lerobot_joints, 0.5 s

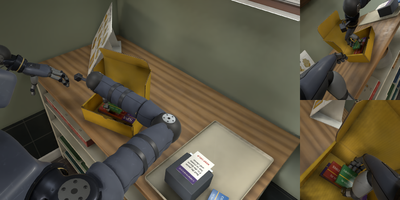R joints 83 16 -83 97 48 -89 79, 563 23 948, -1 0 -100, 100 1 -1, 53, tips 15 11 124, 21 79 125, 4 80 125, -12 80 121, -27 76 109. L joints 103 83 -95 124 104 -49 -12, 449 248 1024, 12 -13 -98, -63 76 -18, 96, tips 15 24 116, 22 -118 116, 4 -119 118, -12 -119 114, -28 -114 95. Torso joints 654. Base. Camera -72 -450 1653, 69 31 -66, 44 -90 3
{"right_j1.pos": 82.7, "right_j2.pos": 15.7, "right_j3.pos": -83.3, "right_j4.pos": 97.3, "right_j5.pos": 47.5, "right_j6.pos": -88.8, "right_j7.pos": 79.0, "right_grip.pos": 55, "right_thumb_x.pos": 14.7, "right_thumb_y.pos": 11.3, "right_thumb_z.pos": 124.0, "right_index_x.pos": 21.2, "right_index_y.pos": 79.5, "right_index_z.pos": 125.2, "right_middle_x.pos": 3.9, "right_middle_y.pos": 79.5, "right_middle_z.pos": 125.0, "right_ring_x.pos": -12.3, "right_ring_y.pos": 79.6, "right_ring_z.pos": 121.4, "right_little_x.pos": -27.2, "right_little_y.pos": 76.3, "right_little_z.pos": 109.5, "left_j1.pos": 102.5, "left_j2.pos": 83.2, "left_j3.pos": -94.6, "left_j4.pos": 124.4, "left_j5.pos": 103.8, "left_j6.pos": -49.1, "left_j7.pos": -11.6, "left_grip.pos": 100, "left_thumb_x.pos": 15.1, "left_thumb_y.pos": 24.5, "left_thumb_z.pos": 116.3, "left_index_x.pos": 21.5, "left_index_y.pos": -118.3, "left_index_z.pos": 116.4, "left_middle_x.pos": 4.0, "left_middle_y.pos": -118.7, "left_middle_z.pos": 117.7, "left_ring_x.pos": -12.3, "left_ring_y.pos": -119.5, "left_ring_z.pos": 113.8, "left_little_x.pos": -27.5, "left_little_y.pos": -113.7, "left_little_z.pos": 95.3, "t1.pos": 654.3, "forward.pos": 0.0, "left.pos": 0.0, "turn_left.pos": 0.0}

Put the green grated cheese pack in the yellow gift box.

{"right_j1.pos": 82.0, "right_j2.pos": 15.6, "right_j3.pos": -83.7, "right_j4.pos": 96.9, "right_j5.pos": 46.7, "right_j6.pos": -88.1, "right_j7.pos": 79.1, "right_grip.pos": 40, "right_thumb_x.pos": 14.5, "right_thumb_y.pos": 25.8, "right_thumb_z.pos": 122.3, "right_index_x.pos": 21.1, "right_index_y.pos": 71.5, "right_index_z.pos": 124.4, "right_middle_x.pos": 4.1, "right_middle_y.pos": 73.8, "right_middle_z.pos": 124.0, "right_ring_x.pos": -12.2, "right_ring_y.pos": 78.4, "right_ring_z.pos": 121.0, "right_little_x.pos": -27.2, "right_little_y.pos": 76.2, "right_little_z.pos": 109.5, "left_j1.pos": 102.5, "left_j2.pos": 83.2, "left_j3.pos": -94.7, "left_j4.pos": 124.4, "left_j5.pos": 103.8, "left_j6.pos": -49.1, "left_j7.pos": -11.6, "left_grip.pos": 100, "left_thumb_x.pos": 15.0, "left_thumb_y.pos": 24.5, "left_thumb_z.pos": 116.3, "left_index_x.pos": 21.5, "left_index_y.pos": -118.1, "left_index_z.pos": 116.5, "left_middle_x.pos": 4.0, "left_middle_y.pos": -118.2, "left_middle_z.pos": 118.3, "left_ring_x.pos": -12.3, "left_ring_y.pos": -120.1, "left_ring_z.pos": 113.5, "left_little_x.pos": -27.8, "left_little_y.pos": -115.0, "left_little_z.pos": 93.6, "t1.pos": 654.4, "forward.pos": 0.0, "left.pos": 0.0, "turn_left.pos": 0.0}
